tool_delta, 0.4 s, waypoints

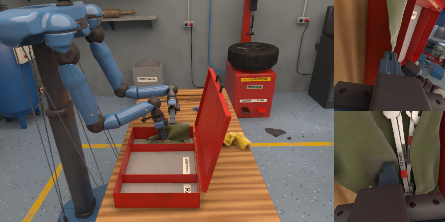R -49 804 1241, 20 98 0, -3 0 -100, 0. L 3 736 1297, -2 57 -82, -1 -82 -57, 2. Base. Camera 834, -2 45 89, 100 4 0

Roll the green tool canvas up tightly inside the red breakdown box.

R499505505500501500501 L500500500500500500499 B500500500
